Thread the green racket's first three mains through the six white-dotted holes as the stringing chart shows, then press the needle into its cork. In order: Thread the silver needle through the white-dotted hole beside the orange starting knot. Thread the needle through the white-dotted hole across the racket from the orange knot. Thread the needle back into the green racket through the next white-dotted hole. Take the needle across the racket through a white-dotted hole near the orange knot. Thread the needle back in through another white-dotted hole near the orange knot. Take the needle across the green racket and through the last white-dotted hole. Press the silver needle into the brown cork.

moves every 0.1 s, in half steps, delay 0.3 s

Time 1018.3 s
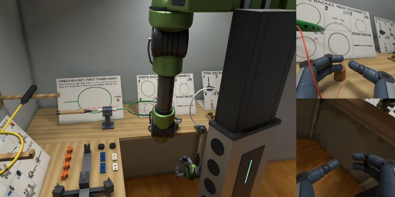C524 R552727518447522582560442555029t500477630i512522631m488522631e619624498 L544677577510500599599500490010t500514630i512487631m488487631e519623457

hold
L501498502
hold
Li500499501
hold
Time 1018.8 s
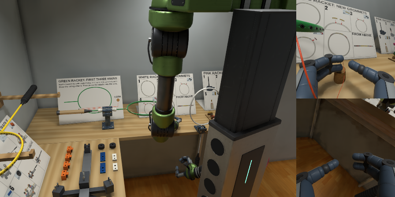C524 R552727518447522582560442555029t500477630i512522631m488522631e619624498 L544677578510500599599500490010t500514630i512488630m488487631e519623458

Li500499501
hold
hold
hold
hold
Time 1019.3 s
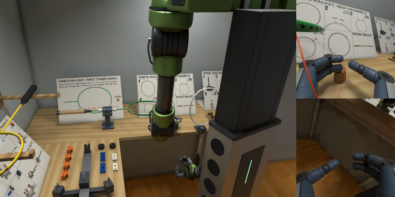C524 R552727518447522582560442555029t500477630i512522631m488522631e619624498 L544677578510500599599500490010t500514630i512487630m488487631e519623458

hold
hold
Li500500502
hold
hold
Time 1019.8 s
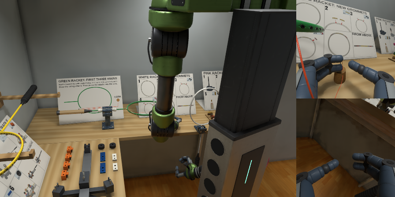C524 R552727518447522582560442555029t500477630i512522631m488522631e619624498 L544677578510500599599500490011t500514630i512486630m488487631e519623458

hold
Li500500501
hold
hold
L502498499
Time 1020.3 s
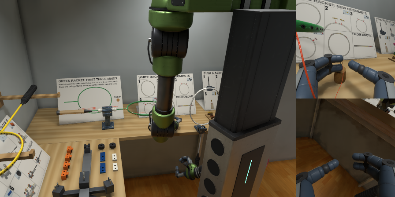C524 R552727518447522582560442555029t500477630i512522631m488522631e619624498 L543677578510500599599500490011t500514630i512486631m488487631e519623458

L501498498
L497500497
L491502496
L487502497i500501500
L485502500
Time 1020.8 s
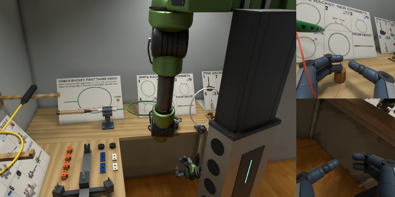C524 R552727518447522582560442555029t500477630i512522631m488522631e619624498 L543677578510500599599500490011t500514630i512486631m488487631e519623458

hold
L494500500
hold
hold
hold
